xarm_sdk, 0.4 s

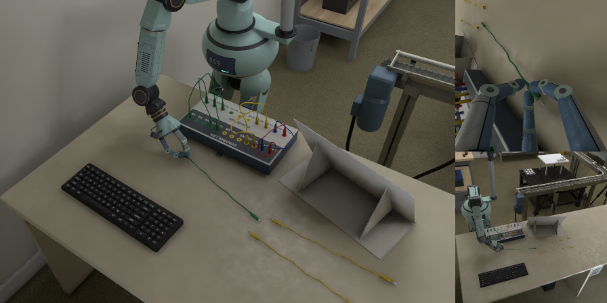R 530 143 32, 11 69 -71, -12 -70 -70, 11, tips 0 -21 147, 9 0 143, -11 1 145. Base. Camera 1336 882 1147, -58 -39 -71, -56 83 0
arm.set_servo_cartesian([530.2, 143.2, 32.2, -135.6, 0.3, -9.7])
arm.set_gripper_position(66)
arm.move_thumb(0.0, -20.9, 146.8)
arm.move_index(8.6, 0.1, 142.9)
arm.move_middle(-11.1, 1.1, 144.8)
base.move(0.0, 0.0, 0.0)

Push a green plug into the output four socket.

arm.set_servo_cartesian([529.7, 142.7, 17.2, -135.8, 0.3, -9.7])
arm.set_gripper_position(1)
arm.move_thumb(0.0, -20.4, 146.1)
arm.move_index(-5.6, -2.0, 135.1)
arm.move_middle(4.1, -1.4, 137.1)
base.move(0.1, 0.0, 0.0)
